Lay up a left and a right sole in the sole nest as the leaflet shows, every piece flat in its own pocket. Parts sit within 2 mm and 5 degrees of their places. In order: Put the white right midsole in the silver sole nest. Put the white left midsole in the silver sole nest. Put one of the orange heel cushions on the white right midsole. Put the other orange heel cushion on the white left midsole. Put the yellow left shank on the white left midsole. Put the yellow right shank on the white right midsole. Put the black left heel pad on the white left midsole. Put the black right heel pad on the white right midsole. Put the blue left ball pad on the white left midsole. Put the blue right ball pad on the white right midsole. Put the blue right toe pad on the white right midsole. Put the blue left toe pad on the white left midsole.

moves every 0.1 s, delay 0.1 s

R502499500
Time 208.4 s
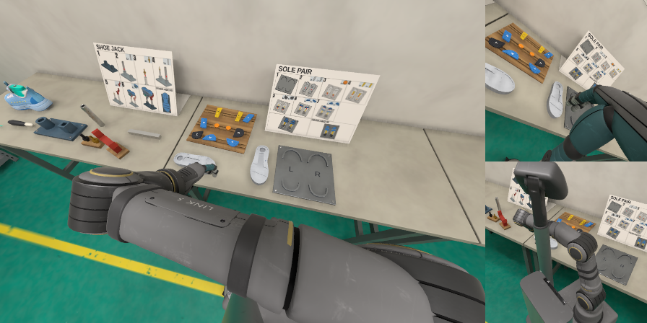C558 R472595290500600499557500582081t513490603i518589604m503589605e534546243 E535558

B500500505
B500500517
B500500534
B500500550
B500500562
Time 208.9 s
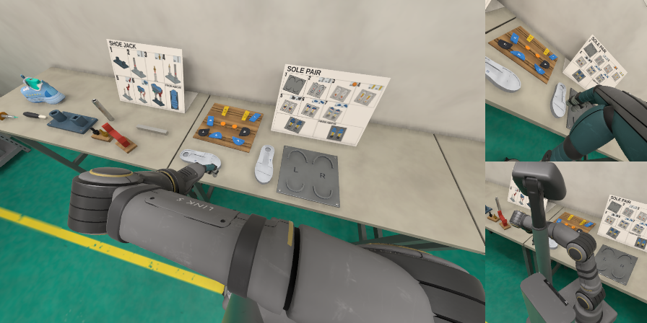C558 R471595287501600499554500584081t513490603i518589604m503589605e536546242 E535558

B500500570
B500500573
B500500571
B500500563
B500500551
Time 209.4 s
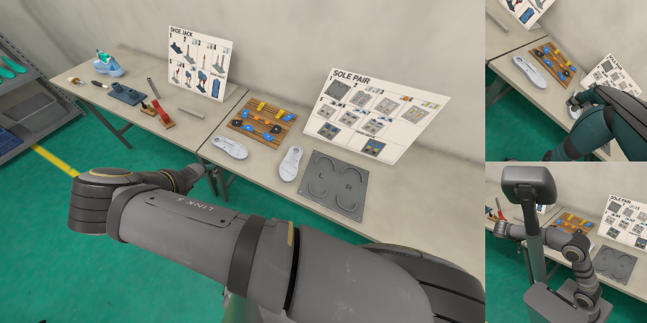C559 R470594286501600499553500585081t513490603i518589604m503589605e535545241 E535558

B500500536
B500500519
B502504506
B505514500
B510527499
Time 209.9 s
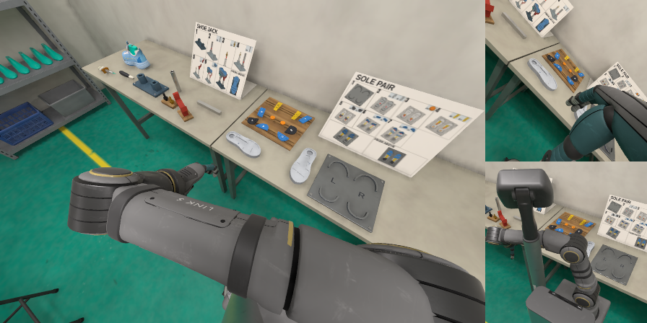C558 R473594290500600500556500583081t513490603i518589604m503589605e535546243 E535558

B515539499
B519548500
R500500502 B522555500
B524561501
B525564501
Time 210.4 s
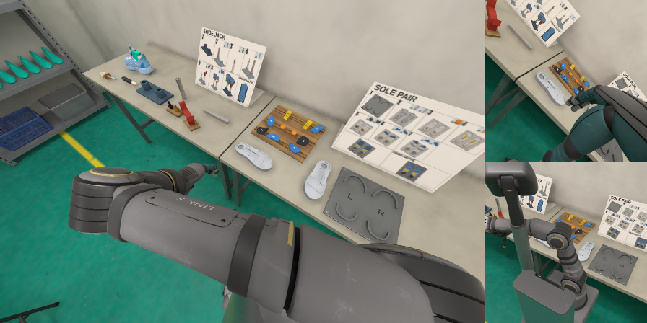C558 R467594295500600499557500582081t513490603i518589604m503589605e530545247 E535558

B525564501
B524562500
B522557500
B519549500
B515539500
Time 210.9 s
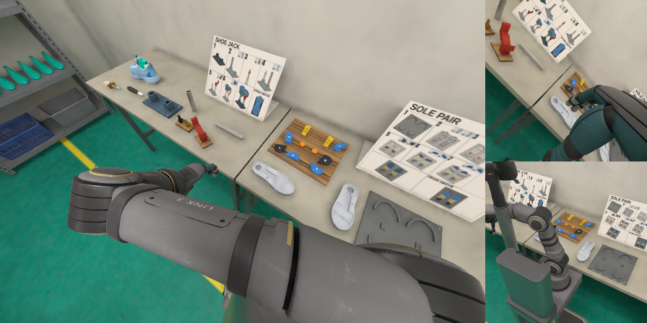C559 R469594292501600499557500582081t513490603i518589604m503589605e532545244 E535558

B511528500
B506516500
hold
hold
hold
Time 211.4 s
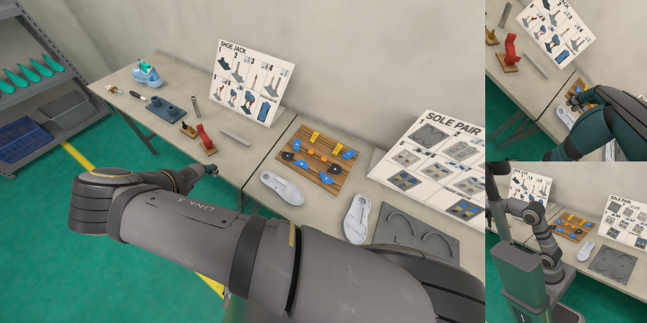C559 R473594288500600499557500582081t513490603i518589604m503589605e536545240 E535558

hold
hold
hold
hold
E493499
E471498
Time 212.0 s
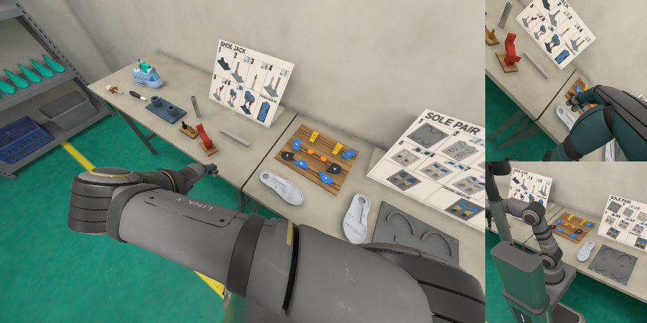C559 R472595289501600499557500582081t513490603i518589604m503589605e535546241 E535558

E438496
E403494
E374492
E358490
E356490
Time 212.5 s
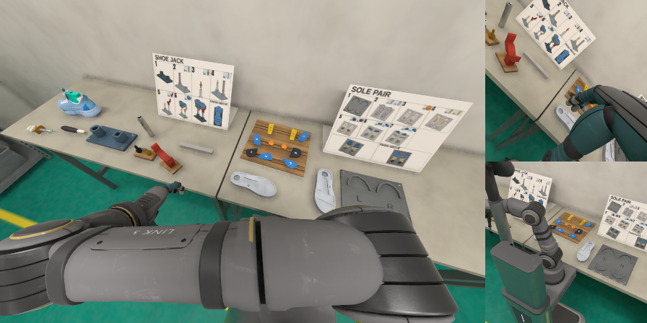C557 R455595277501600499529500596081t513490603i518589604m503589605e530546251 E508556

E369491
E395493
E432496
hold
hold
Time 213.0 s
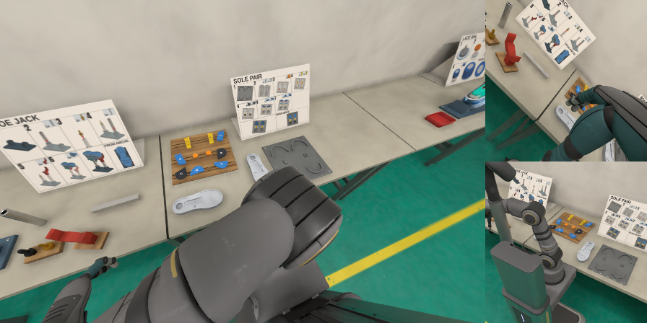C555 R436595243501600500466500594081t513490603i518589604m503589605e511546267 E478554

hold
hold
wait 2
R501500512
R502502524
R504505539
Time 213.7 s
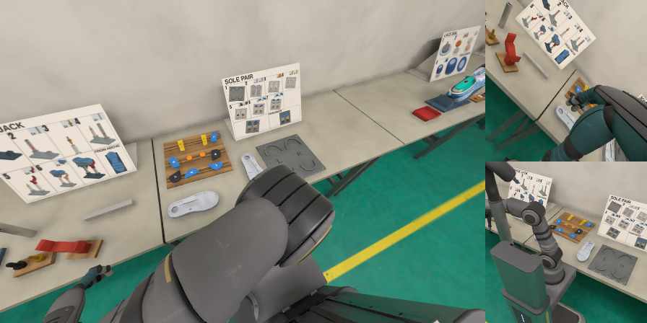C555 R436597240501600500462500592081t513490603i518589604m503589605e511547267 E477554

R505508547
R505510551500501500500
R505513552
R506515551
R507517551
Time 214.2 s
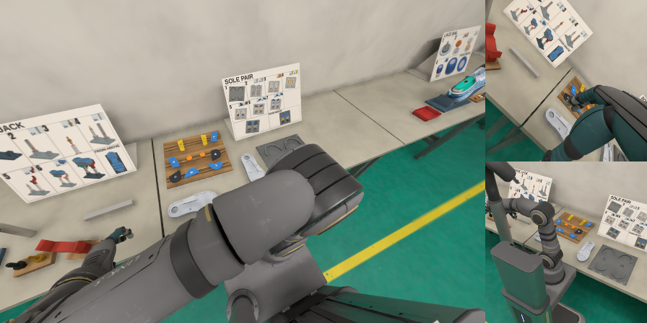C555 R438601260501600500463500593081t513490603i518589604m503589605e521545273 E477554

R507518550
R506520550
R506522549
R507524548
R507527546
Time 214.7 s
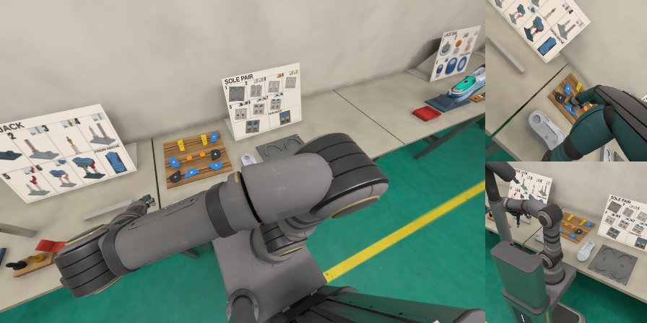C555 R440610282501600500462500593081t513490603i518589604m503589605e528546276 E477554

R507530544
R507534540
R507536537
R508539534
R508539532
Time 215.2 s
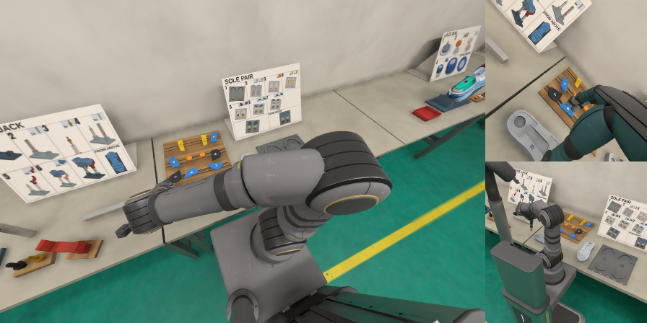C555 R443625300501600500462501593081t513490603i518589604m503589605e527546277 E477554

R506533526
R504524519
R502513510
hold
hold
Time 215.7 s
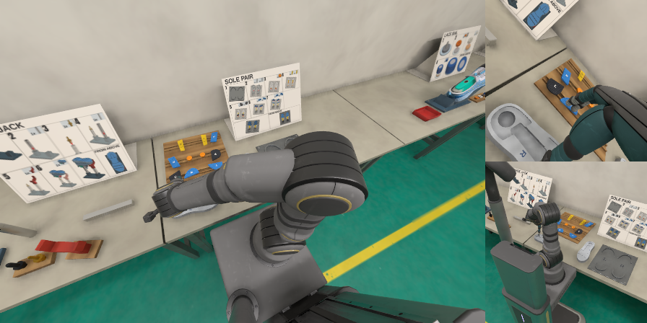C555 R445636309501600500462500593081t513490603i518589604m503589605e522545276 E477554

hold
hold
hold
R501499501
hold
R501499502
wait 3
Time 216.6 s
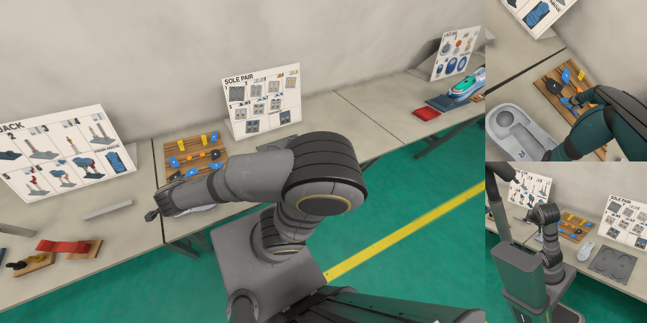C555 R445636309501600500463500593081t513490603i518589604m503589605e523545276 E477554

R499508501499500500500t500502501i500498501m500497500
R498517501t500504501i500497501m500498500
R499529502t500518504i500488503m500494501
R499534502t500502501i500497501m500497500
R500531502500501501500t500514502i500493502m500495501
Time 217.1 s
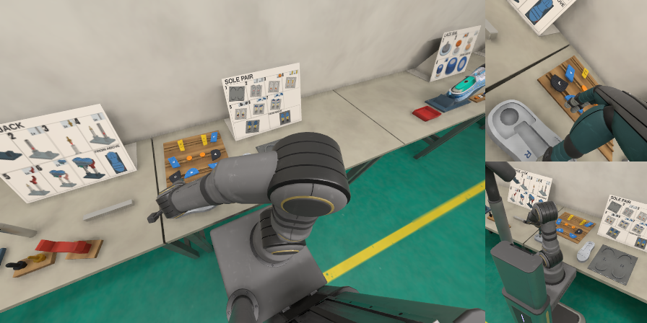C555 R445645309501600499463501593071t513500606i518581607m503585606e516546276 E477554

R499523501t500494499i500503499m500500499
R500512501t500504501i500497501m500498500
Rt500512501i500492501m500495500
Rt500495499i500503499m500501500
hold
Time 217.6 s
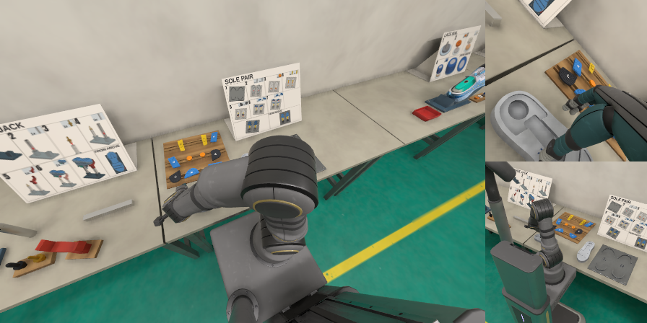C555 R445651309500600500463501593060t512506607i518577607m504581606e511547276 E477554

hold
R501500499t500490497i500508498m500507500
R502501498500501500500
R502503498
R502505498
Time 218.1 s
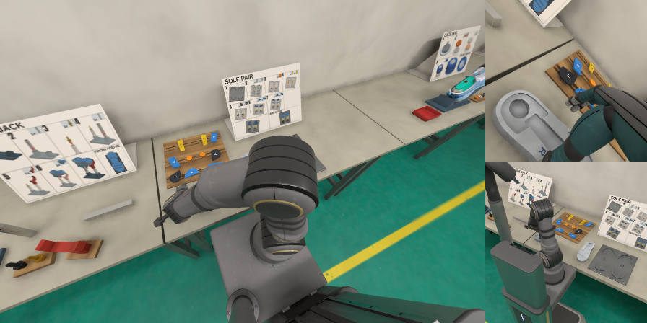C555 R445651309500600500464500593081t512491603i518589604m503589606e510547276 E477554

R501509499
R501512500
R500514500
R500513500
R500509500
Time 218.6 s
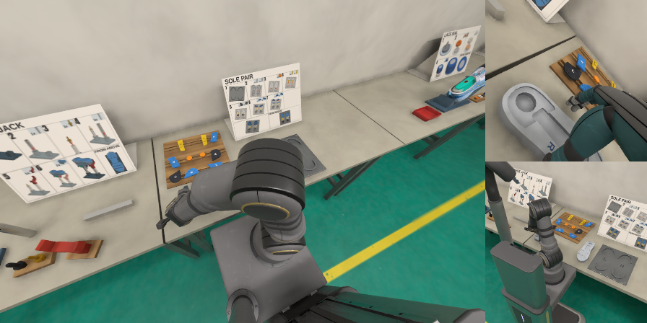C555 R445656308501600500464500593081t512490603i518589604m503590606e506548276 E477554

R501506501e493502496
R501503501
hold
hold
Rt500508502i500497501m500497500
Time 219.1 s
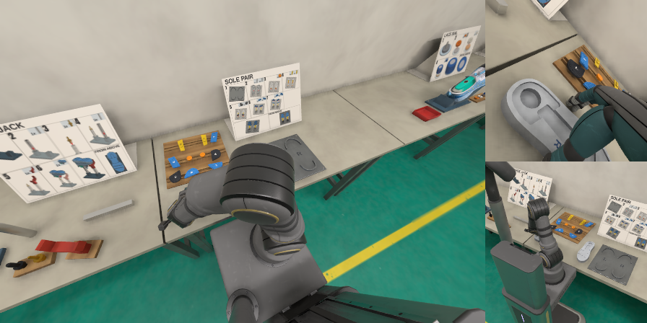C555 R445658308500600500464500593081t512490603i518589604m503590606e504548275 E477554

Rt500510501i500495501m500495499
Rt500509501m500496500
Rt500505500i500494500m500495500
Rt500505500i500495500m500495500
Rt500505500i500495500m500495500
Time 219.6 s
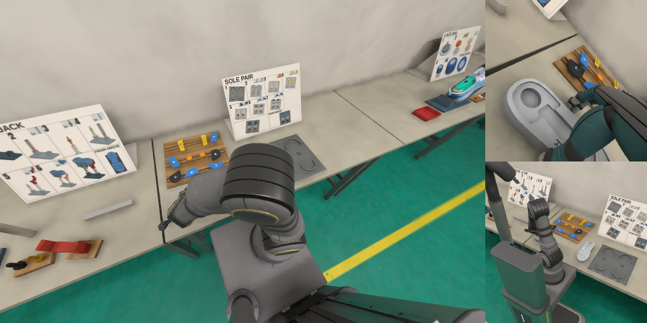C555 R445658308500600500464500593068t513501604i518581605m503582605e504548275 E477554

Rt500506500i500495500m500495500
Rt500506500i500495500m500495500
Rt500502500i500495500m500495500
Rt500501500i500499500m500499500
Rt500509500i500495500m500498500
Rt501517499i500491500m500496500
Rt501522498i500487500m500494500
hold
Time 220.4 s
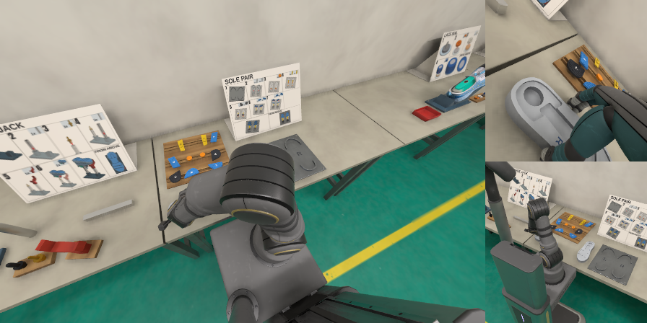C555 R445658308500600500464500593058t513506604i518576605m504577605e504548275 E477554

Rt501521498i499486500m500492500
Rm500492499
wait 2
R500489501
R500477504500499500500
R502467513500495500500
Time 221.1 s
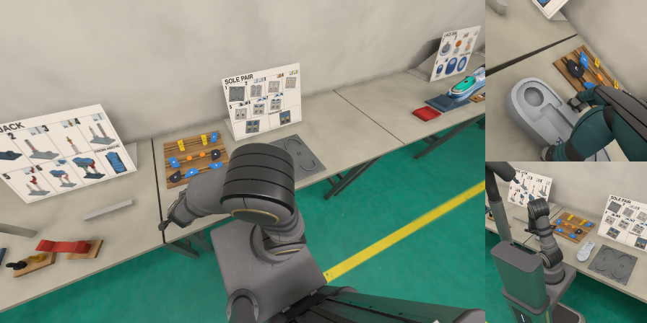C555 R445656308500600500464500593057t512506604i517575605m504577605e507548275 E477554

R505466524500492500500
R509471535500488500500
R513477542500486500500
R518483546500484500500
R523486545500483500500
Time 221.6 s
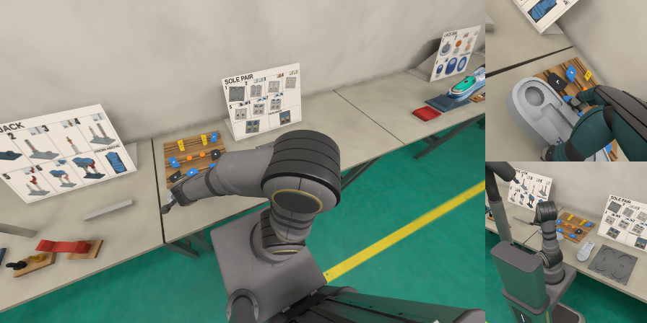C555 R448644321501600499450501587057t512506604i517575605m504577605e521546278 E477554

R528489540500482500500
R534490535501481500500
R538490531501480500500e545507518
R540491529501480499500
R542494527500480499500
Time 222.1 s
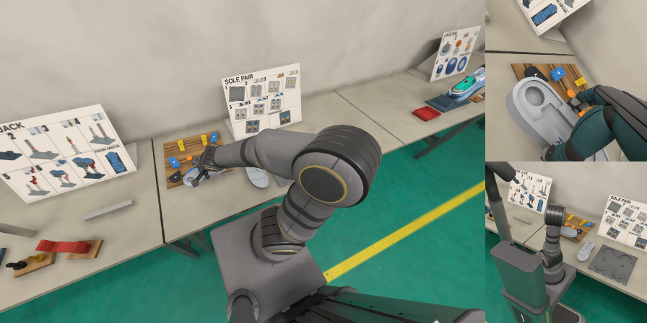C555 R462639337500600500428500570057t512506604i517575605m504576605e537548284 E477554

R545497527500480499500e573536533
R547498526500480499500
R548498525500480499500
R547498524500481499500
R547498523500482499500
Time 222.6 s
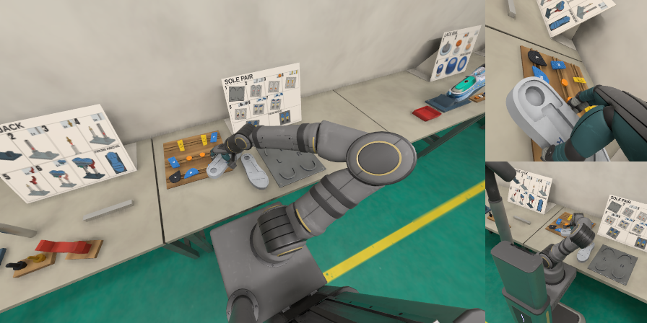C555 R482637348500600500411500545057t512506604i517575605m504576605e567567295 E477554

R548498523500483499500
R548498522500483499500
R549498520500484500500
R549498518500484500500
R550499517501486499500e510519499
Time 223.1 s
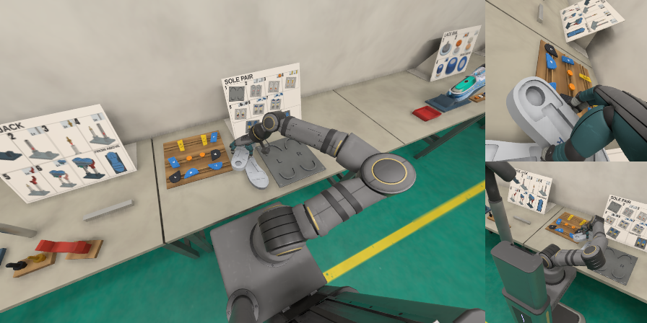C555 R503637357500600500402500520057t512506604i517575605m504576605e579584295 E477554

R550499517501486499500e505510500
R550501516500487499500e500502500
R551502516500488499500
R552502514500488499500e499502503
R554501511501488499500e499499503
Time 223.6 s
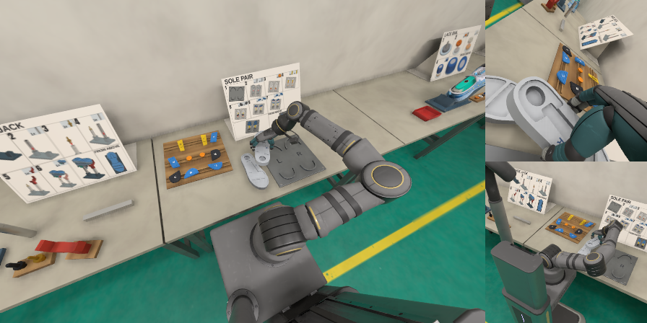C555 R525638364500600500400500499057t512506604i517575605m504576605e581589296 E477554

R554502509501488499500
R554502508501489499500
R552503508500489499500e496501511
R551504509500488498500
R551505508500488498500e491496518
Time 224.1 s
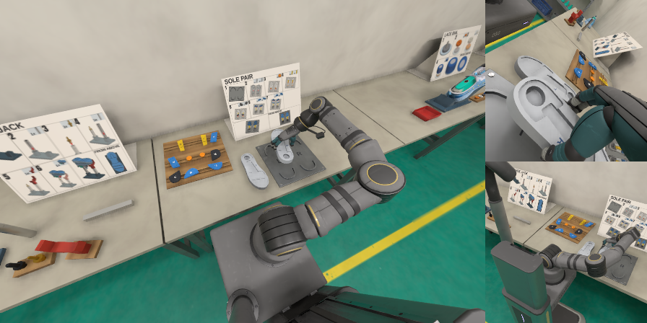C555 R549640367499600500402499481057t512506604i517575605m504576605e580590299 E477554

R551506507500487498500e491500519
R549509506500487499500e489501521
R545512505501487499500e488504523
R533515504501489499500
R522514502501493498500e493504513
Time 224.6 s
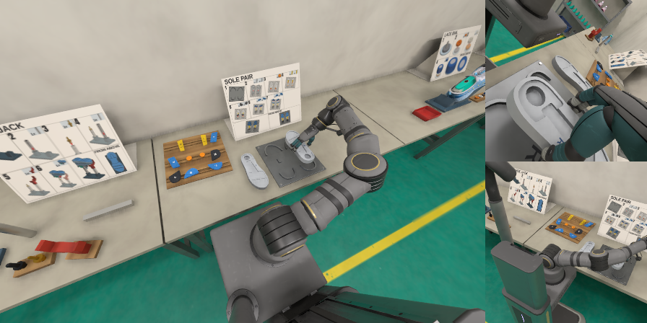C555 R570645370499600500408499462057t512506604i517575605m504576605e576592308 E477554

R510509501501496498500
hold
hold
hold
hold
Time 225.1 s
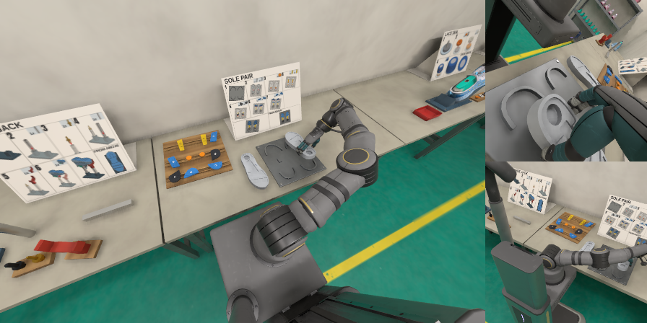C555 R574648370500600501410501457057t512507605i517575605m504576605e575592309 E477554

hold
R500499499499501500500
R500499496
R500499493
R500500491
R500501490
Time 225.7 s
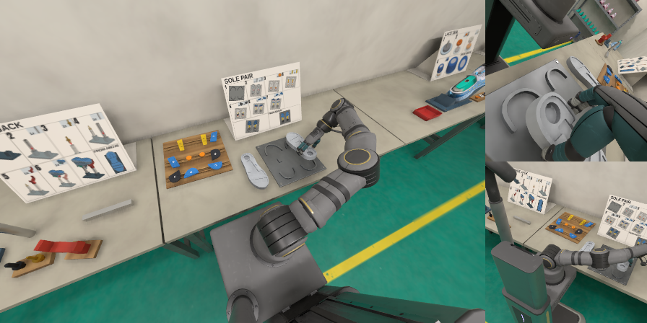C555 R574647368500600500409501458056t512507605i517575605m504576605e576591307 E477554

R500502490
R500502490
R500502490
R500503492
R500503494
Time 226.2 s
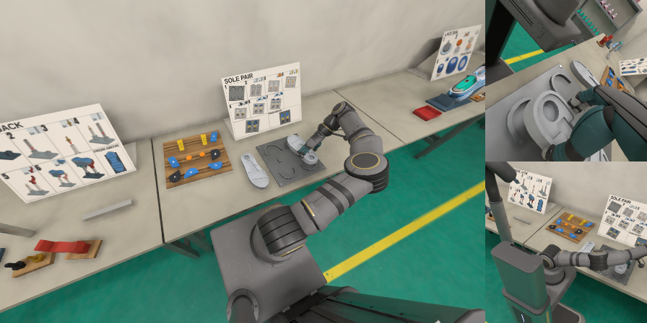C555 R574648364500600500409501458056t512507605i517575605m504576605e578589303 E477554

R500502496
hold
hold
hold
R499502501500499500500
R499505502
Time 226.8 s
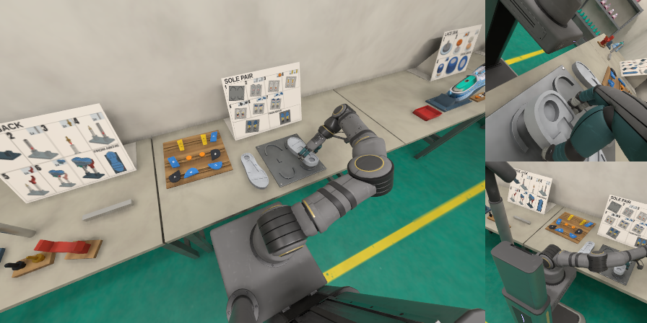C555 R575649362500600500409501458056t512507605i517575605m504576605e578589302 E477554

R499508503
R499508504
R499508503
R498506503
R499504502
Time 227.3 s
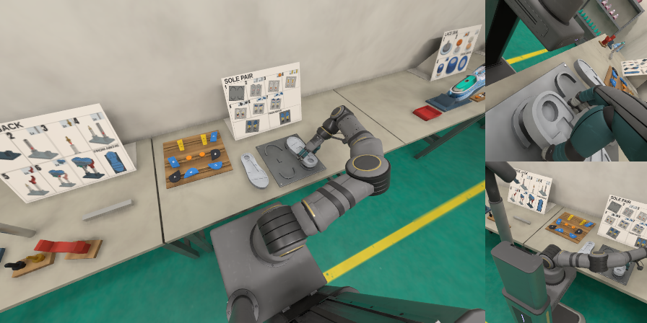C555 R574652363500600500410500457056t512507605i517575605m504576605e578591303 E477554

hold
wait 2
R499500501i501487500m499494500
R499502500
R499504500
R500505500
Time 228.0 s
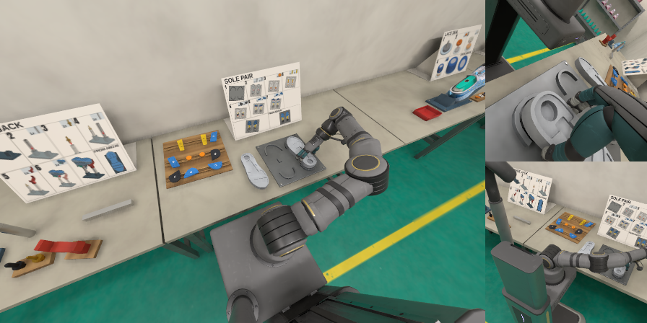C555 R574654364500600501410501457056t513507605i518575605m503576605e579592304 E477554

R500504500
R500504500
R500503500
R500503500
hold
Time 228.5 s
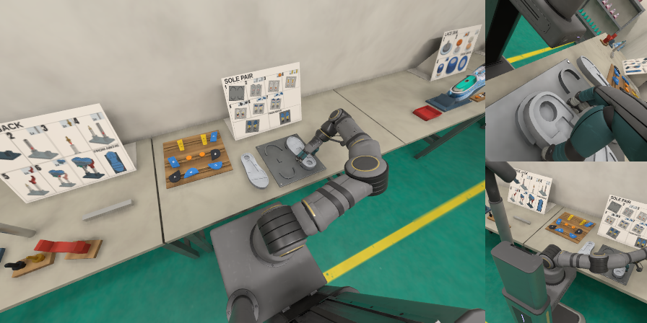C555 R574656364500600500410500457056t513507605i518575605m503576605e579592304 E477554

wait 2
Rt500511499i500493500m500497500
Rt501500500i500500501m500499500
Rt500499500i500501500m500501500
Rt500499500i500501500m500502500
Rt500499500i500502500m500502500
R499500500t500498500i500503500m500503500
Rt500489500i500508500m500508500
Rt500486499i500510499m500511500
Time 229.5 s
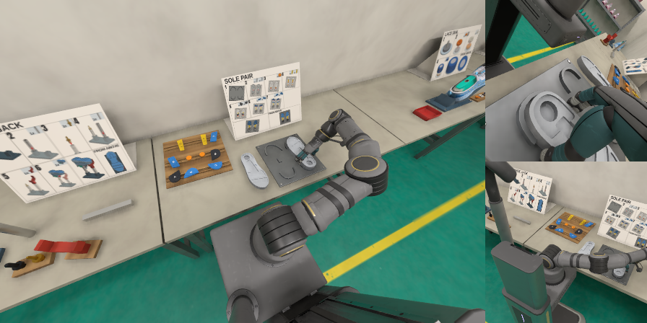C555 R574656363500600500410501457068t512501605i518581606m503581605e579592304 E477554

Rt500489498i499508498m501508500
hold
hold
Rt500499500m500501500
hold
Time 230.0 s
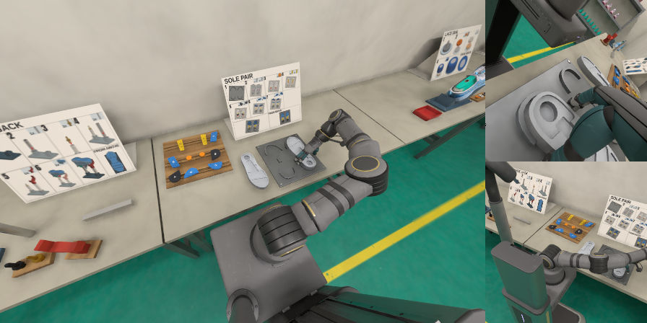C555 R574656363500600500410501457081t512489603i517586605m504589605e579592304 E477554

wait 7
R499500500
hold
hold
hold
R499489500
R497477500
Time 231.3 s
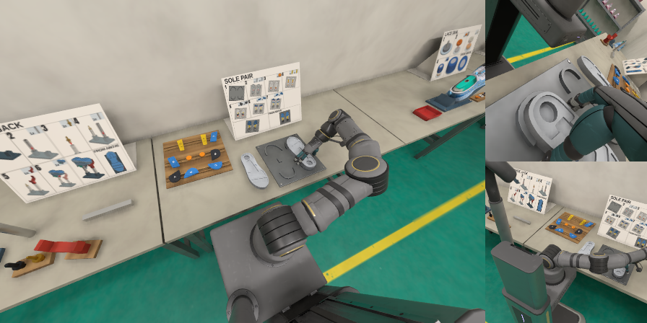C555 R574655363500600500410500457081t513489603i517586605m503590605e579592303 E477554

R489467498
R478466495
R466471492
R457478491500501500500e496475486
R451485489
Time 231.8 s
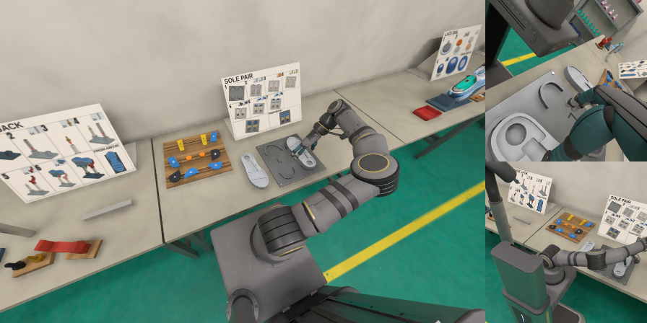C555 R564642361501600501410501457081t513489603i517586605m503590605e577583299 E477554

R449490489500501501500
R448494488
R449497489500501501500
R448500489e492487496
R448504489
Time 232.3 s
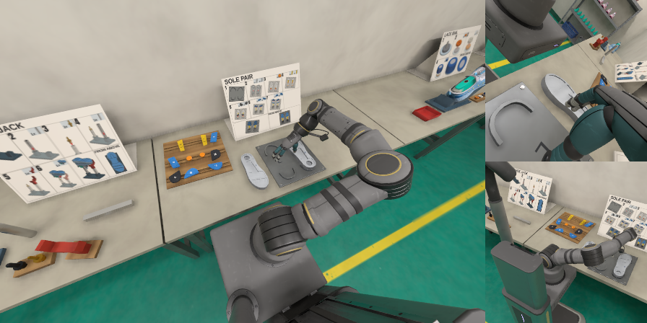C555 R541640356501600501409501458081t513489603i517586605m503590605e575576295 E477554

R448507488500501501500
R449509488
R451512488
R453514489
R461513491
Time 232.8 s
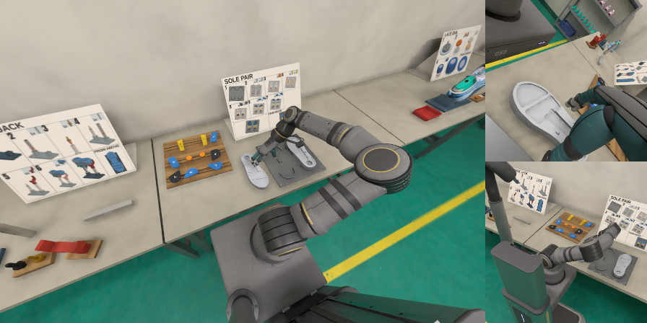C555 R519644351501600501409501459081t513489603i517586605m503590605e572573297 E477554

R472510493
R485505496
R494502499
hold
hold
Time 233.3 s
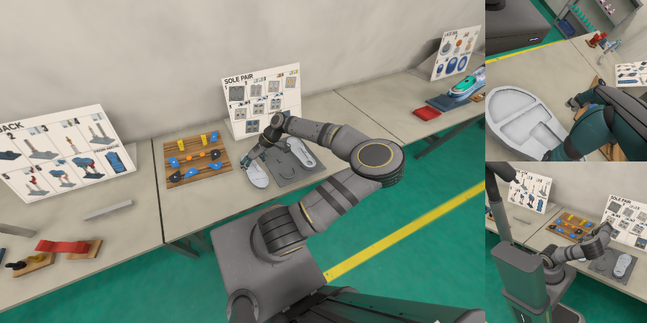C555 R512647349500600501409500459081t513489603i517586605m503590605e571573299 E477554

hold
R500507500
R500514499499499500500
R500520499
R500521499
R500519500
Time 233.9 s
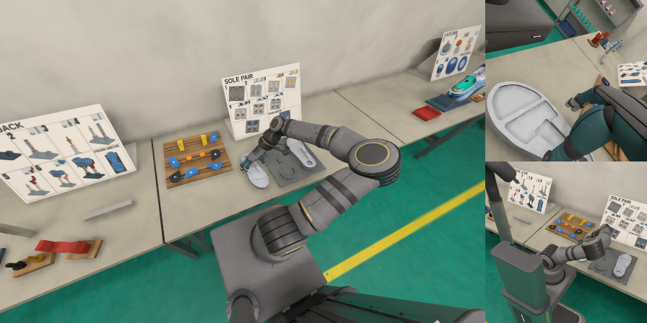C555 R512653349500600500409500459081t513489603i517586605m503590605e571576301 E477554

R500515500
R500510500
R500506500
R500503500
hold
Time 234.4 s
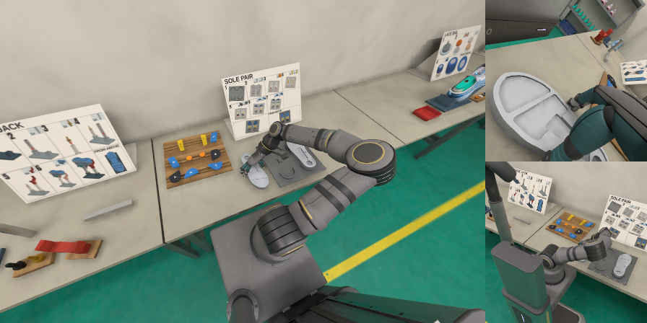C555 R512658348500600500409500458081t513489603i517586605m503590605e572578303 E477554

hold
Rt500502501i500498500m500497500
Rt500505501i500496500m500495500
Ri500497500m500495500
Rt500506501i501505499m500495500
Rt500506500m500495500
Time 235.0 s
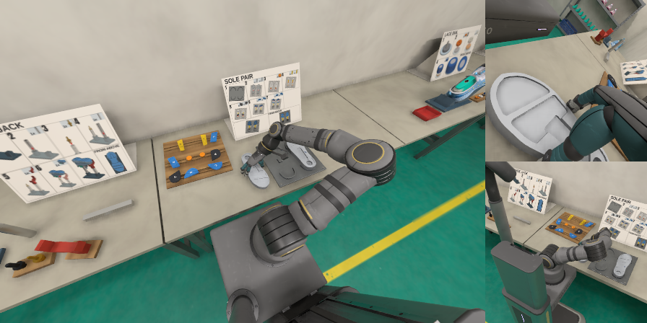C555 R512658348500600500409500458076t513494604i517580607m503585605e572578303 E477554

Rt500501500m500495500
Rm500495500
Rt500497500i500502499m500495500
Rm500495500
Rm500495500
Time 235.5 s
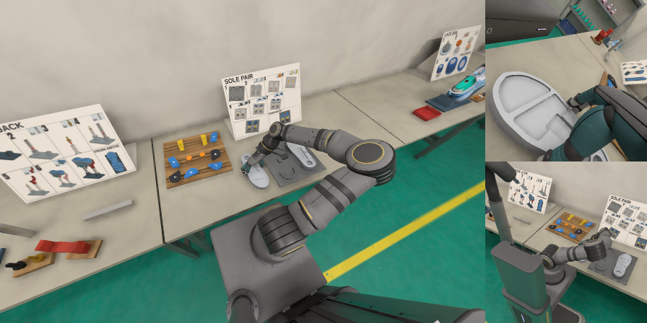C555 R512658348500600500409500458073t513495604i518585606m504577605e572578303 E477554

Rm500495500
Rm500495500
Rt500508501i500499500m500498500
Rt501522502i499490502m500495499
Rt501534499i499483502m500491498
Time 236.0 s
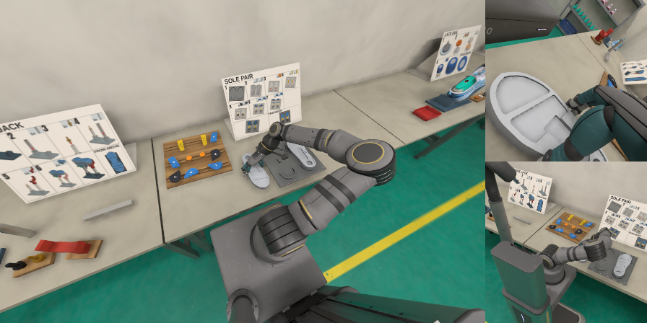C555 R512658349500600500409500458068t513497605i518581607m504573605e572578303 E477554

Rt501534498i499483501m500488498
Rt502534498i500484501m500487498
hold
hold
Ri500485501
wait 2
R500498500
R499495500
R499491501
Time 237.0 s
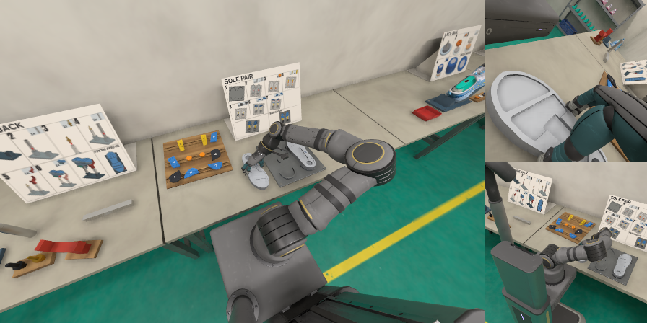C555 R512657349500600500409500458063t513499605i517578607m503572605e572577303 E477554

R499488501
R500486501e497491496
R500487500
R500491501
hold
